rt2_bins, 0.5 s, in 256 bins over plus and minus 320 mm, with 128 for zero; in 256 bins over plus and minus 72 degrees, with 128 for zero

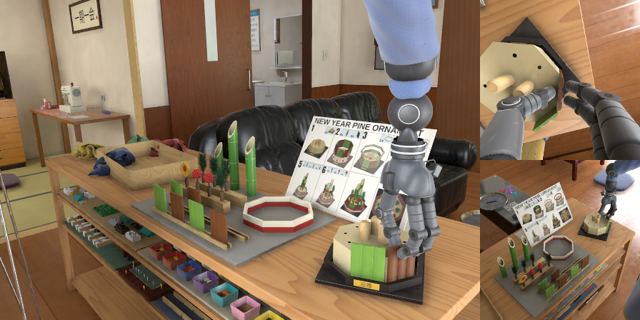R 701 -655 102, -1 -2 -100, -39 -92 2, 15, tips 0 -20 177, 15 18 178, -15 18 178. Camera -20 -967 476, 66 71 -25, 73 -69 -4

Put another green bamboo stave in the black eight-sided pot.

0 124 144 148 128 128 95 222 128 127 128 128 129 128 128 129 128
